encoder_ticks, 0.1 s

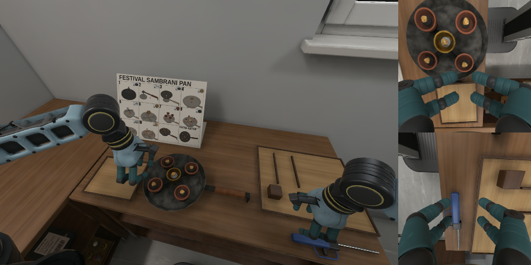R joints 52 77 -62 138 78 -90 57, 330 -250 97, 0 0 -100, 100 4 0, 45, tips 19 -30 131, 19 31 132, -19 31 131, -19 -31 131. L joints 68 79 -65 135 95 -87 52, 345 233 158, 0 -17 -98, -100 3 0, 18, tips 19 17 109, 19 -17 109, -19 -16 109, -19 17 109. Torso joints 639. Base. Head 12 45. Camera 132 17 582, 69 15 -71, 21 -98 0
2644,2920,1340,3618,2930,1026,2694,45,19,-30,131,19,31,132,-19,31,131,-19,-31,131,2819,2952,1308,3581,3132,1059,2645,18,19,17,109,19,-17,109,-19,-16,109,-19,17,109,639,0,0,2048,2185,2559

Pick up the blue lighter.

2604,2957,1316,3631,2890,1079,2684,33,19,-23,130,19,20,130,-19,21,129,-19,-21,129,2819,2952,1308,3581,3132,1058,2645,18,19,17,109,19,-17,109,-19,-16,109,-19,16,109,639,0,0,2048,2185,2559
